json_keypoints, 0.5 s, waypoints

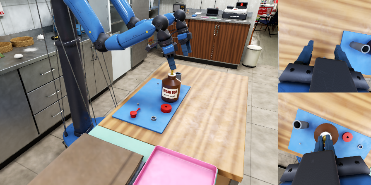R 636 -189 198, 32 13 -94, 38 -92 0, 9. L 678 110 183, 34 -6 -94, -18 -98 0, 60. Base. Camera 764 -1118 578, -27 82 -50, 95 32 1
{"right": {"points": [597.8, -204.2, 310.9, 630.4, -175.4, 198.2, 641.3, -201.8, 198.2]}, "left": {"points": [637.2, 118.1, 295.8, 670.8, 70.8, 183.3, 685.0, 149.9, 183.0]}, "base": [0.0, 0.0, 0.000]}

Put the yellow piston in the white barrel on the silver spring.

{"right": {"points": [598.3, -204.3, 307.4, 628.0, -168.8, 194.6, 644.5, -208.0, 194.7]}, "left": {"points": [637.3, 118.1, 295.7, 670.9, 70.8, 183.2, 685.1, 150.0, 182.9]}, "base": [0.0, 0.1, 0.000]}
